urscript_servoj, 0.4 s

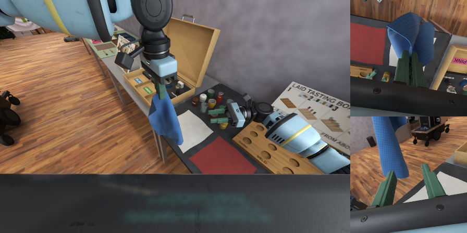R joints 44 50 -45 91 140 -61 -85, 446 -169 1035, 2 99 -15, 100 -2 -2, 43. L joints 132 19 -105 99 121 -83 -161, 388 46 1206, 0 0 -100, 82 57 0, 2. Torso joints 516. Base. Head 0 49. Camera 91 0 1438, 66 0 -75, 0 -100 0
servoj([0.7663, 0.8749, -0.7871, 1.5831, 2.4369, -1.0711, -1.4864]) # right
rq_move(155) # right
servoj([2.3035, 0.3328, -1.8296, 1.7296, 2.1190, -1.4536, -2.8138]) # left
rq_move(250) # left
set_torso([0.516])
set_base([0.000, 0.000, 0.0000])
set_head([0.0015, 0.8507])

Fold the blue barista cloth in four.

servoj([0.7270, 0.7356, -0.7302, 1.4415, 2.5398, -1.2073, -1.6308]) # right
rq_move(153) # right
servoj([2.2950, 0.2979, -1.7869, 1.7134, 2.1203, -1.4769, -2.8886]) # left
rq_move(245) # left
set_base([0.000, 0.000, -0.0001])
